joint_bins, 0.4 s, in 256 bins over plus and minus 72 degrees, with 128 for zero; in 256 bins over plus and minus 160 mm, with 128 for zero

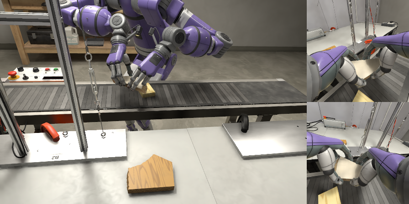R joints 115 -6 -94 103 -142 75 -71, 407 264 95, -5 38 -92, 97 24 5, 52, tips 17 12 125, 24 79 125, 7 77 125, -10 43 56. L joints -8 54 42 141 60 -61 52, 393 304 94, 16 -44 -88, -95 -31 -2, 68, tips 15 -5 125, 24 -86 126, 6 -88 125, -10 -40 65. Torso joints 315. Camera 910 754 472, -68 -47 -57, -60 79 6

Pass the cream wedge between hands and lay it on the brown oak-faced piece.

128 128 128 128 128 128 128 98 127 124 130 129 130 130 128 131 129 128 128 128 128 128 128 128 128 128 128 133 130 109 121 127 139 126 128 138 124 128 128 125 128
